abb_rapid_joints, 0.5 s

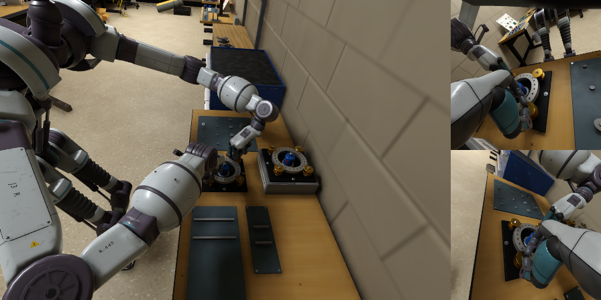R joints 73 55 -71 120 60 -53 7, 579 -100 853, -1 -1 -100, 55 83 -1, 0, tips 24 43 133, 27 70 135, 9 56 79. L joints 89 24 -75 73 105 -92 -98, 697 22 854, 0 -1 -100, 80 60 0, 0, tips 24 -42 134, 27 -69 136, 9 -56 79. Torso joints 481. Base. Camera 548 -707 1554, 9 74 -66, 100 -5 8
T_ROB_R: MoveAbsJ [73.5,54.5,-71.2,120.2,60.4,-52.6,7.1], vmax, fine, tool0;
T_ROB_R: g_MoveTo 0.0;
T_ROB_R: Set_thumb [24.2,43.1,133.3];
T_ROB_R: Set_index [27.2,70.0,134.8];
T_ROB_R: Set_middle [8.8,55.7,79.0];
T_ROB_L: MoveAbsJ [88.6,23.9,-75.3,72.7,104.7,-91.6,-97.5], vmax, fine, tool0;
T_ROB_L: g_MoveTo 0.0;
T_ROB_L: Set_thumb [24.0,-42.0,134.1];
T_ROB_L: Set_index [27.2,-69.0,135.7];
T_ROB_L: Set_middle [9.1,-55.9,79.2];
Set_torso [480.7];
Set_base [0.0,0.0,0.0];

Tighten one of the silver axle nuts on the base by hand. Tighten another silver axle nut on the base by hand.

T_ROB_R: MoveAbsJ [62.8,47.4,-64.5,128.3,23.5,-81.5,63.9], vmax, fine, tool0;
T_ROB_R: Set_thumb [25.3,52.3,129.2];
T_ROB_R: Set_index [28.3,64.2,131.7];
T_ROB_R: Set_middle [8.7,55.7,78.6];
T_ROB_L: MoveAbsJ [94.0,15.1,-85.1,66.9,97.6,-111.1,-137.2], vmax, fine, tool0;
T_ROB_L: Set_thumb [25.0,-53.1,129.1];
T_ROB_L: Set_index [28.3,-62.2,132.3];
Set_base [0.0,0.1,0.0];
